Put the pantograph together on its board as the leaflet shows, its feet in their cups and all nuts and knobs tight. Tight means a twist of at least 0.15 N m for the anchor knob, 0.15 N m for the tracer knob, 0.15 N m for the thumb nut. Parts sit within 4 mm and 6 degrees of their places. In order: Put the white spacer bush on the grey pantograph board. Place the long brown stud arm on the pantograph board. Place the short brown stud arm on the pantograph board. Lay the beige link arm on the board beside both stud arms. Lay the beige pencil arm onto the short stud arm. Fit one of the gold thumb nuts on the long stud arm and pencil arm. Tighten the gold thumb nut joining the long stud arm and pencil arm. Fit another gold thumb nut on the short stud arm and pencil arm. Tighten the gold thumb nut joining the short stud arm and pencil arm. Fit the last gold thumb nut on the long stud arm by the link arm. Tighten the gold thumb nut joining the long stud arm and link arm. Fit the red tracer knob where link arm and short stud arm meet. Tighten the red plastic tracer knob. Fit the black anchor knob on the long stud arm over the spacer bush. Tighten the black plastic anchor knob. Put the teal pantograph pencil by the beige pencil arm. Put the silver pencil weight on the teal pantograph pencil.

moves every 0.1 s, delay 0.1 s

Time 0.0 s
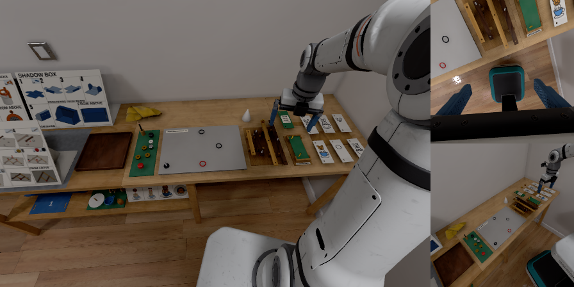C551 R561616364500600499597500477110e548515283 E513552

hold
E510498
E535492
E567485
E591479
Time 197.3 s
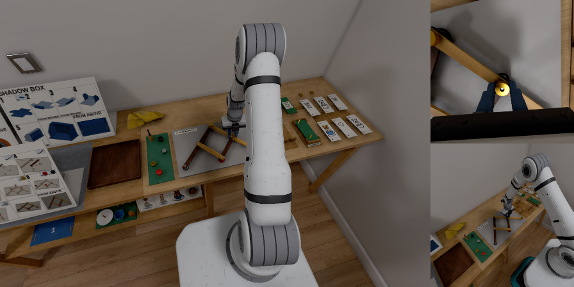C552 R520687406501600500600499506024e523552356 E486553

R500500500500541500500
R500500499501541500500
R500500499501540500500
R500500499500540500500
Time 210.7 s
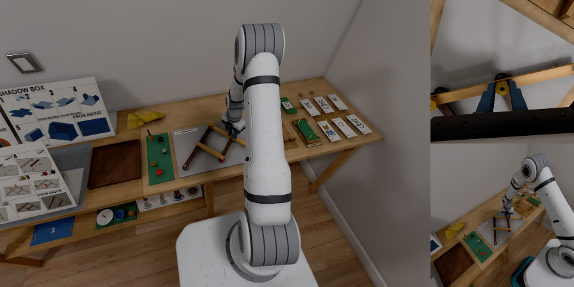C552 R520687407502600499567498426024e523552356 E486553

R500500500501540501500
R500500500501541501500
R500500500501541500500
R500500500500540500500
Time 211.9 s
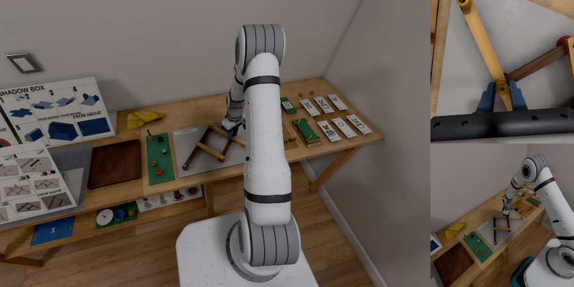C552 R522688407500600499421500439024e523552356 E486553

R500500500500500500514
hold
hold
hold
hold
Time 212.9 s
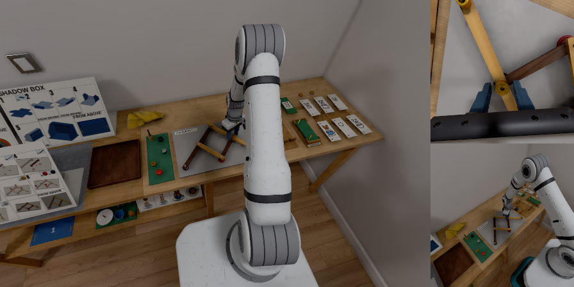C552 R522688407500600500424500435038e523552356 E486553

R501500499499440500500
R501500500500439500500
R500500500500439500500
R500500500499440500500
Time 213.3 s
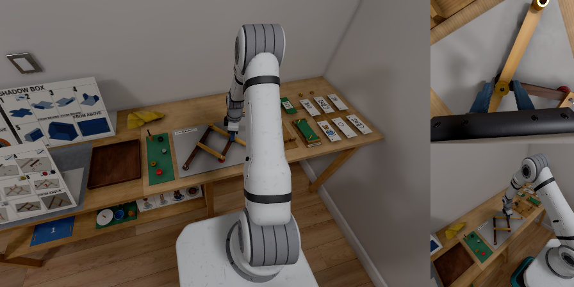C552 R521688407501600499498499400038e523552356 E486553

R500500500499440500500
R500500500499439500500
R500499499499439500500
R500499500500439500500
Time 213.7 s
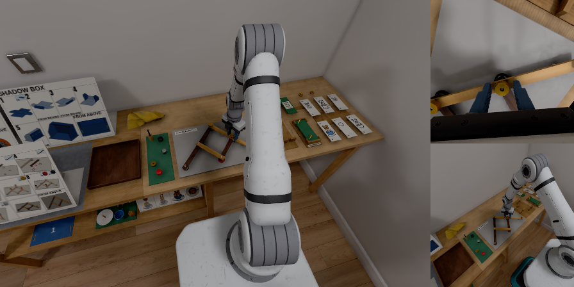C552 R520688407502600499576498436038e523552356 E486553

R500500500500439500500
R500500500499439500500
R500500500499440500500
R500500500500451500500
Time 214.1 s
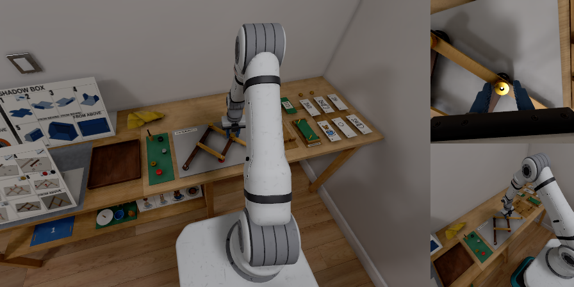C552 R520688406502600500598498520038e523552356 E486553

R500500500500474500500
R499499500500492500500
hold
hold
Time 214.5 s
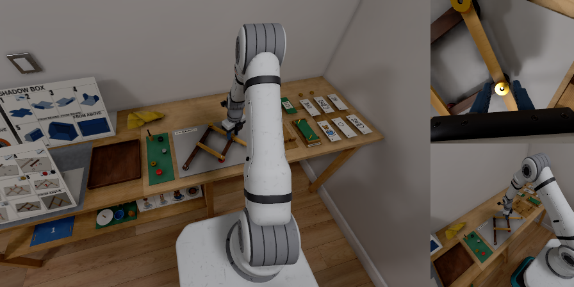C552 R520688405501600500579499561038e523552356 E486553

hold
R501500500500500500494
hold
R500500500
R500500500500500500494
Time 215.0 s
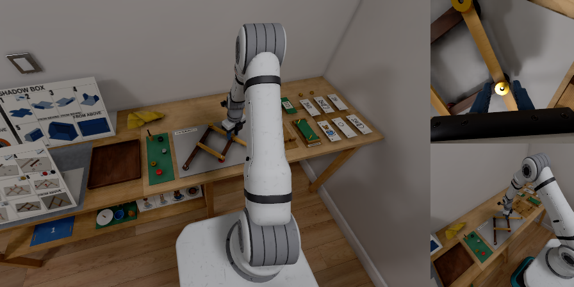C552 R521688405501600501579499561035e524552356 E486553

R500500500500500500494
R500500500500500500494
R500500500500500500494
hold
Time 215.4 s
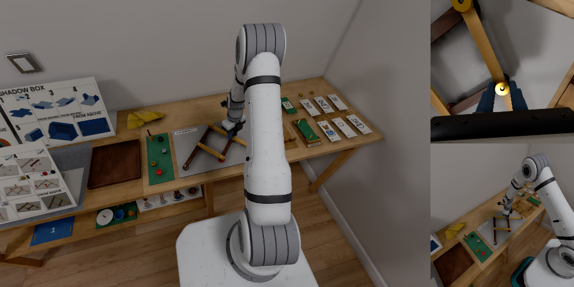C552 R521688405501600500579499561025e523552356 E486553

hold
R500500499500500500494
hold
hold
R500500500
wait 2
R500500500500508500500
R500500500500523500500
R500500500501535500500
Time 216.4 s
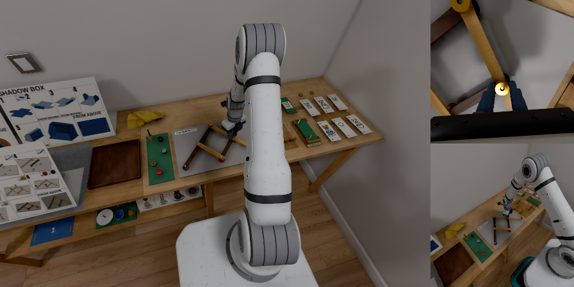C552 R521688405501600500582499558024e523552356 E486553

R500500500501540500500
R500500500500541500500
R500500500500541500500
R500500500501540500500
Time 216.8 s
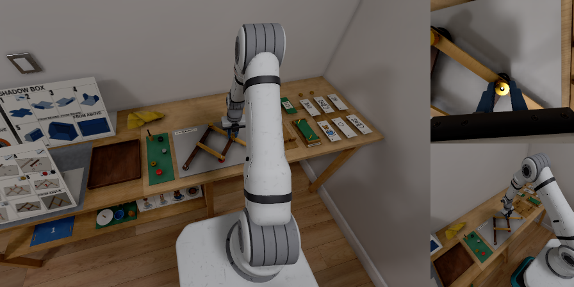C552 R520688406502600500600498506024e523552356 E486553

R500500500501540500500
R500500500500540500500
R500500500500541500500
R500500500501541500500
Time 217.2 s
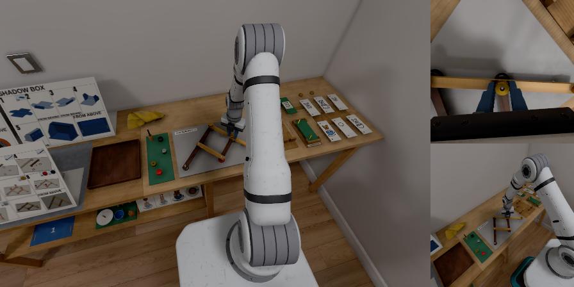C552 R520688406502600500586498449024e523552356 E486553

R500500500501540500500
R500500500500540500500
R500500500500541500500
R500500500501541500500
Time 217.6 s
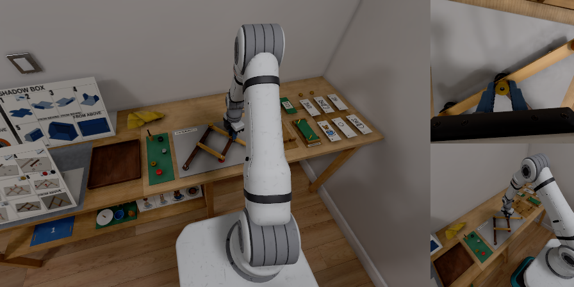C552 R520688407501600499542499409024e523552356 E486553

R500500500501540500500
R500500500500495500500
hold
hold
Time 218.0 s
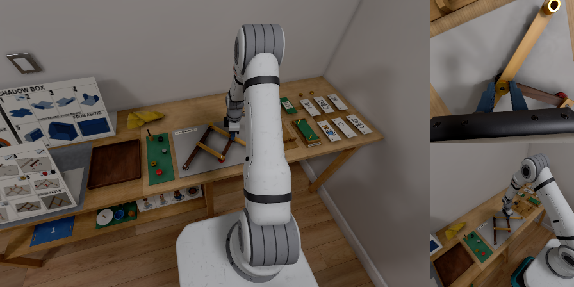C552 R521688407501600499508499400024e523552356 E486553

hold
hold
R500500500500500500515
hold
hold
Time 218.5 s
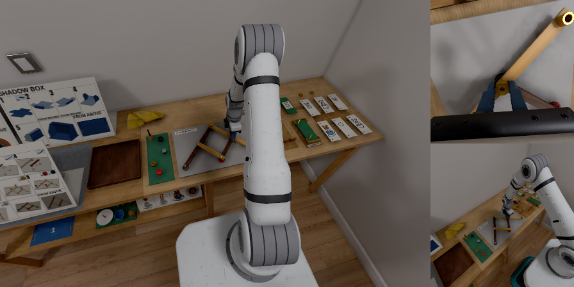C552 R521688407501600499517499402027e523552356 E486553

hold
hold
hold
R500499500500489500500
R500499500500468500500
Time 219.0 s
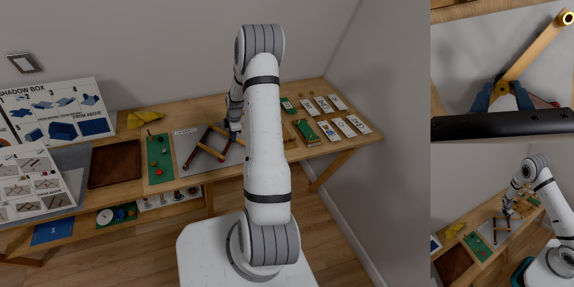C552 R521688407501600499517499402039e523552356 E486553

R500500499500451500500
R501500499499444500500
R501500500499443500500
R500500501500454500500
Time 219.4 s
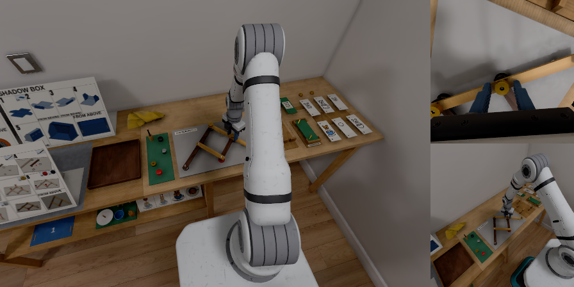C552 R520688407502600500571499430039e523552356 E486553

R499500500500476500500
hold
hold
R501500500500500500500
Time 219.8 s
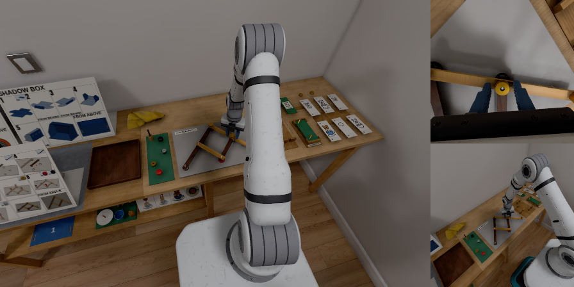C552 R520688406502600500594499466039e523552356 E486553

hold
hold
hold
R500499500500500500494
hold
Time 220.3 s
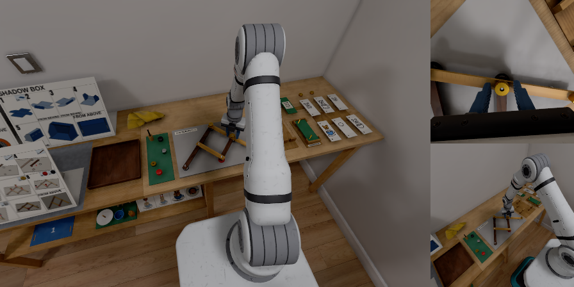C552 R520688406502600500594499466039e523552356 E486553

hold
R500500500500500500494
hold
R500500500500500500494
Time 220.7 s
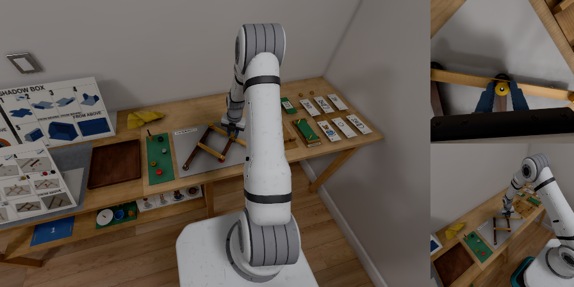C552 R520688406502600500594499466027e523552356 E486553

hold
R500500499500500500494
hold
R500500500500500500494
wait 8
R500500500500502500500
R500500500500507500500
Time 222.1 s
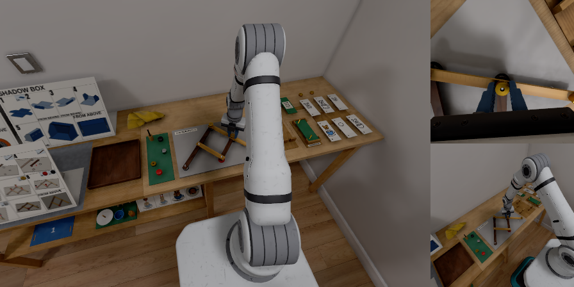C552 R520688406501600500594499466024e523552356 E486553

R500500500500510500500
R500500499500511500500
R500500499500511500500
R499500499500509500500
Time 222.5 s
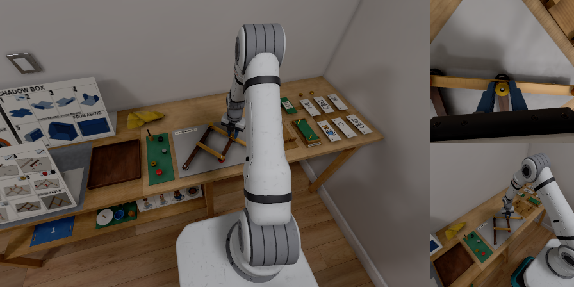C552 R520688407501600500589499455024e523552356 E486553

R500500500500506500500
R500500500500504500500
R500500500500504500500
R500500500500499500500
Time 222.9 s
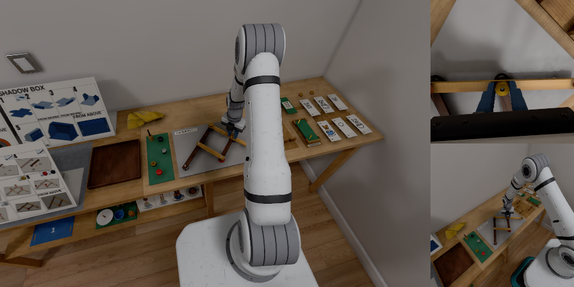C552 R520688407501600500585499447024e523552356 E486553

hold
hold
hold
hold
R500500500500500500515
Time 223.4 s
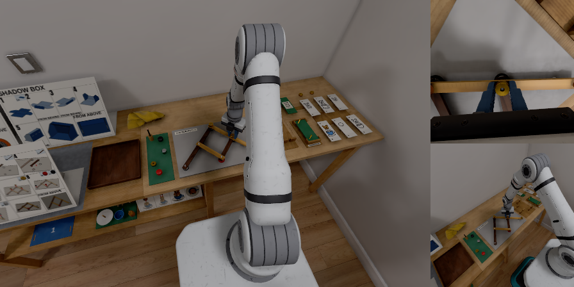C552 R520688407501600500585499447024e523552356 E486553

R500500500500500500514
hold
hold
hold
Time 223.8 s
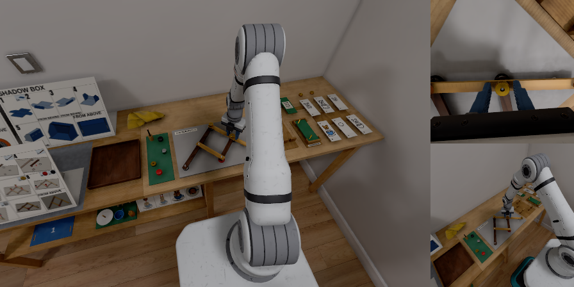C552 R520688407501600500585499447038e523552356 E486553

hold
R500499500500490500500
R500499500500478500500
R500500499500483500500
R500500499500494500500
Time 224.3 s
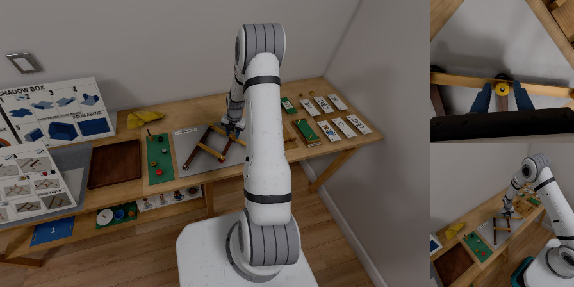C552 R520688406501600500593499465038e523552356 E486553

hold
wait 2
R500500500500500500462
hold
hold
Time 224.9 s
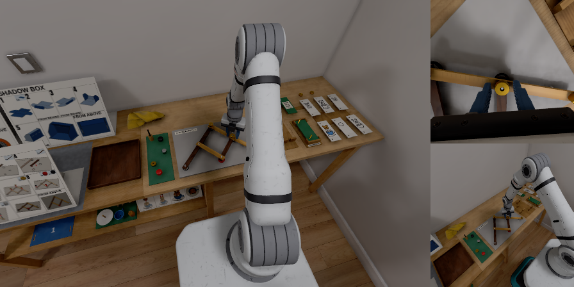C552 R520688406501600500594499466037e523552356 E486553

hold
hold
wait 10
R500500500500502500500
R500500500500506500500
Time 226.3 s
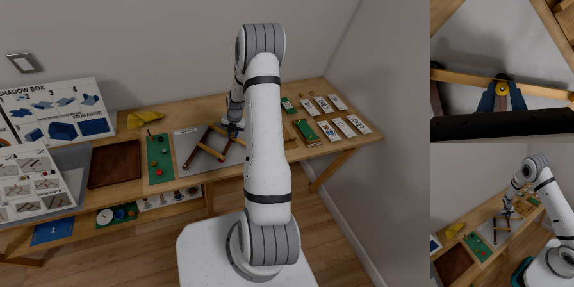C552 R520688406501600500594499466023e523552356 E486553

R500500500500510500500
R500500500500511500500
R499500500500511500500
R499500500500509500500
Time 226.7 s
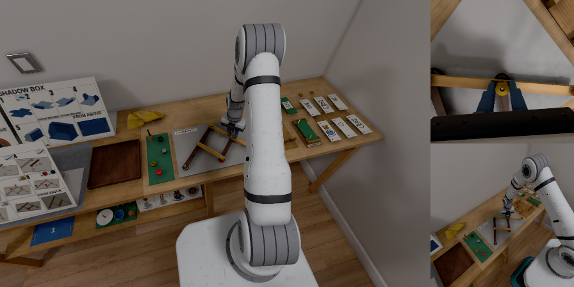C552 R520688406501600500590499456023e523552356 E486553

R500500500500499500500
hold
hold
hold
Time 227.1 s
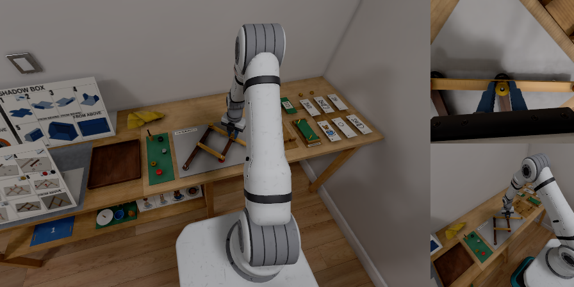C552 R520688406501600500588499453023e523552356 E486553

hold
R500500500500499500515
hold
hold
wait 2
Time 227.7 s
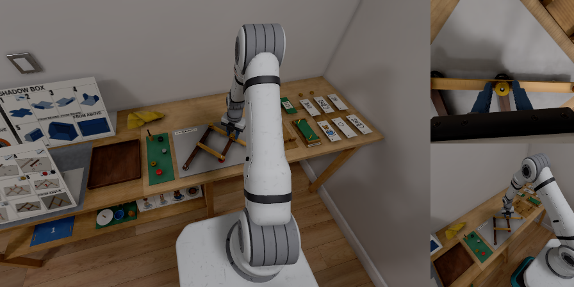C552 R520688406501600500588499453038e523552356 E486553

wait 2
R500496500
R501491500
R501484499
R499480498
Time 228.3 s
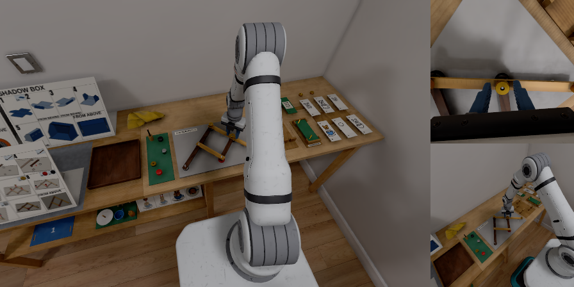C552 R520686407501600500589499454038e523551355 E486553

R489478496
R478480491
R469487488500496500500
R465495487500492500500
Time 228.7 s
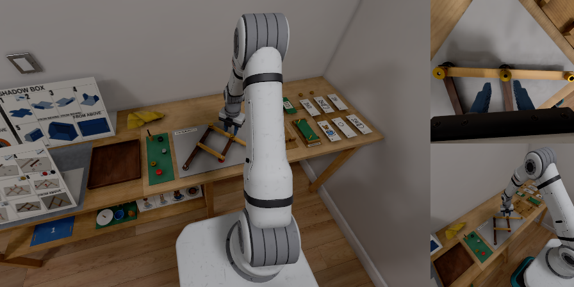C552 R516678404501600500589499454038e521545350 E486553

R464500486499488500500
R464500487499486500500
R464499486500485501500
R464500485500485501500
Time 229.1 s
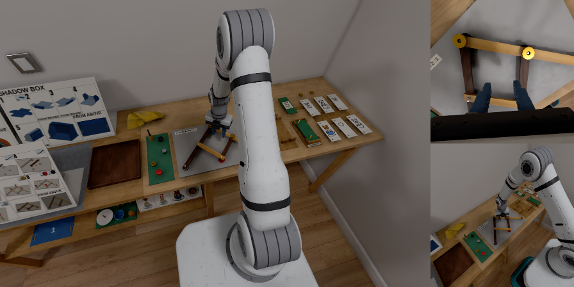C552 R501676399502600500595498468038e512543346 E486553

R464500486500485500500
R464500487500485500500
R464500486500485501500
R465500486499485501500
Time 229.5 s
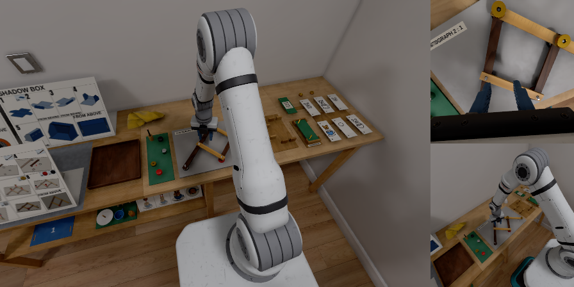C552 R485676392502600500599498490038e503542343 E486553

R465500486499485500500
R464500487500485500500
R464500486500485500500
R464500486500486501500
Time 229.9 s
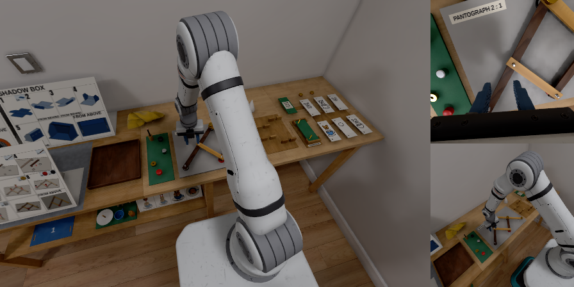C552 R470676386501600500599499513038e495542340 E486553

R463500486499486501500
R463500487499485500500
R464500486500485500500
R465500485500485501500
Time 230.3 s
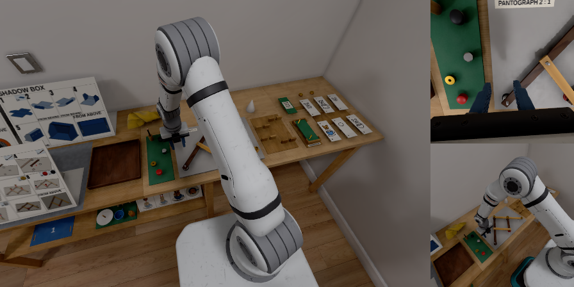C552 R455676380501600500594499534038e486544336 E486553

R465500485500485501500
R464500486500486500500
R464500486500488500500
R465502486500491501500
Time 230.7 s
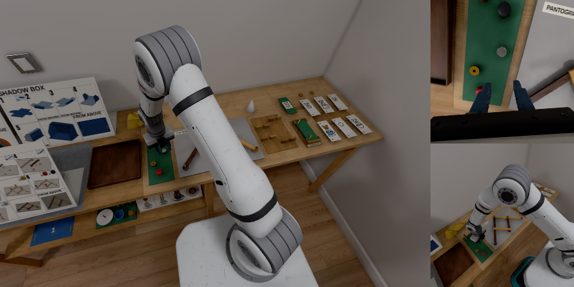C552 R440677374501600500585499553038e478546332 E486553

R470510488500495501500
R477518491
R487522496
R496521498
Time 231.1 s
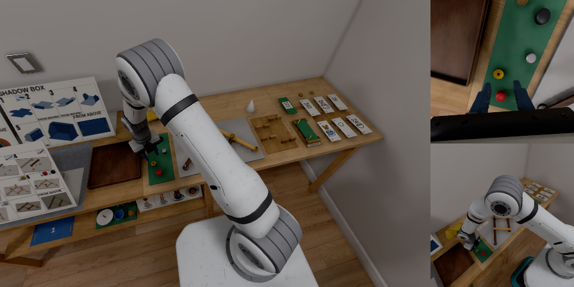C552 R427681369501600500580499560038e470551330 E486553

R500516500
R500510500500500500500
hold
hold
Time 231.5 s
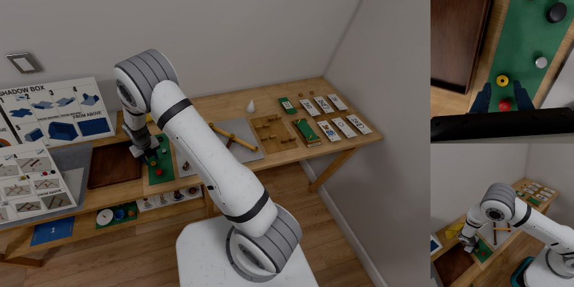C552 R426688368501600500580499560038e467556332 E486553

hold
hold
R500501500
R500503500
R501505501
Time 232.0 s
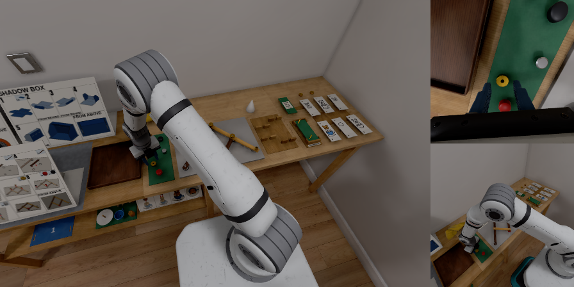C552 R426688368501600500580499560038e467556332 E486553

R501507501
R500510500
R500512500
R500511500
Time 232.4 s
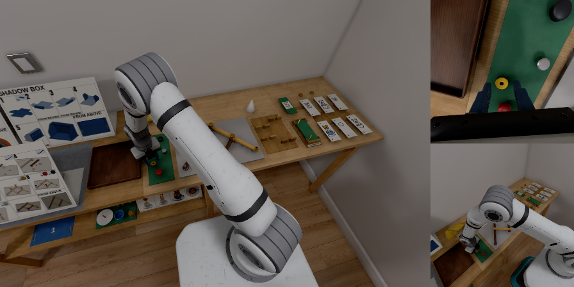C552 R426691369501600500580499560038e466558333 E486553

R500508500
R500505500
R500503500
hold
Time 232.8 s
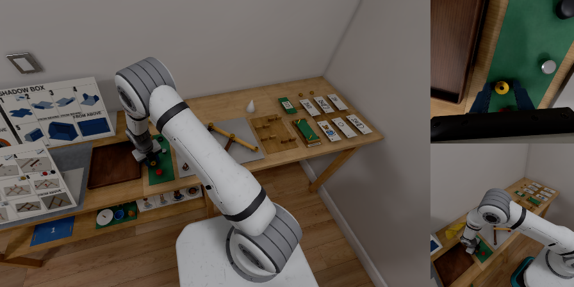C552 R426695369501600500580499560038e464561334 E486553

hold
hold
R500500500500500500494
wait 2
R500500500500500500494
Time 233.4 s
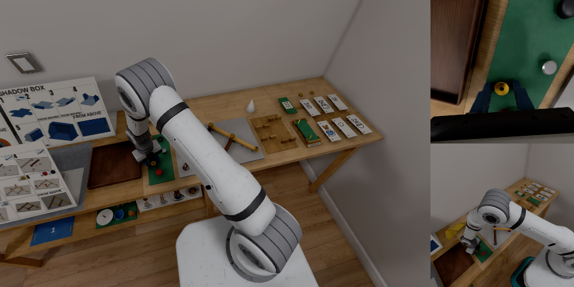C552 R426696369501600500580499560033e464561334 E486553

hold
R500500500500500500494
hold
R500499499500500500494
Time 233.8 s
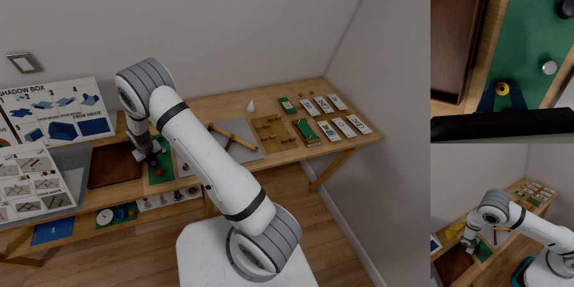C552 R426696369501600500580499560024e464561334 E486553

hold
R500500500500500500494
hold
hold
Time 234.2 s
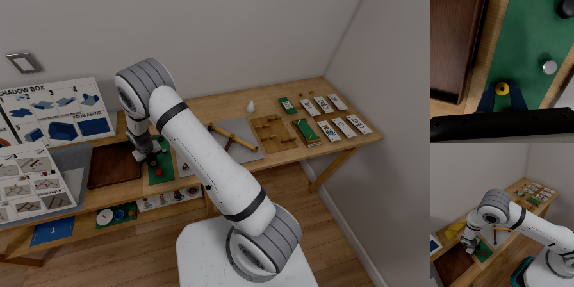C552 R426696369501600500580499560024e464561334 E486553

hold
R500496500
R500492500
R500485500
R500479499
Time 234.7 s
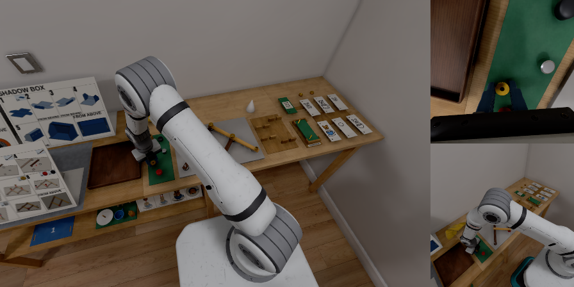C552 R426693369501600500580499560024e465560334 E486553

R500471499500499500500
R501466500500498500500
R505464502499496500500
R509466505499494500500
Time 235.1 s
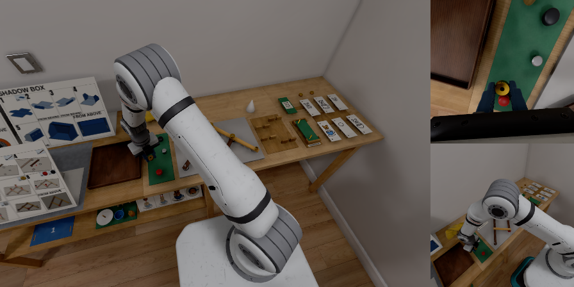C552 R426681369501600500578499562024e469552330 E486553

R517475509500493500500
R525485512500493500500
R531494514500493500500
R533498515500493499500
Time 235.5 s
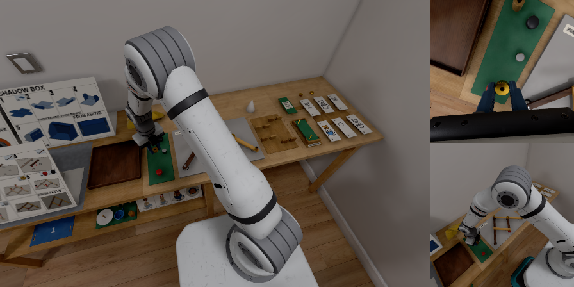C552 R435671373500600500572500570024e476545329 E486553

R534500515500493499500
R533500516500494500500
R533500516500494500500
R533500516501493500500
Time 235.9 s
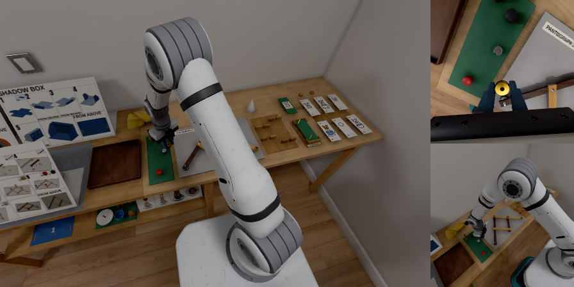C552 R449672379500600499565500576024e484542333 E486553

R533500516501493500500
R533500515500493499500
R533499516500493499500
R533499516500493500500
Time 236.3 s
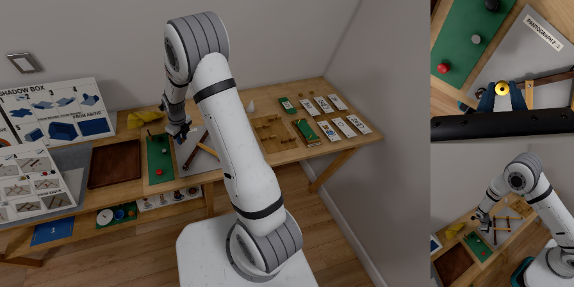C552 R463672386501600500556500583024e491541337 E486553

R533500515500496500500
R531501514
R523506511500499499500
R515509508
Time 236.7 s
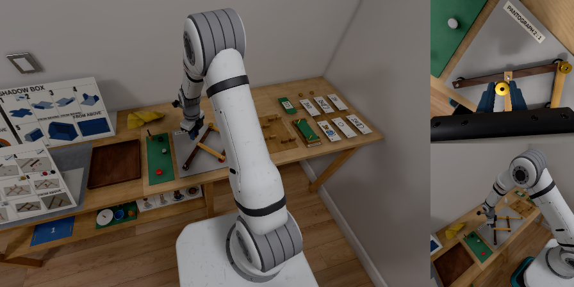C552 R476672393500600500552500586024e499541341 E486553

R507510504
R502507501
R500504500
hold
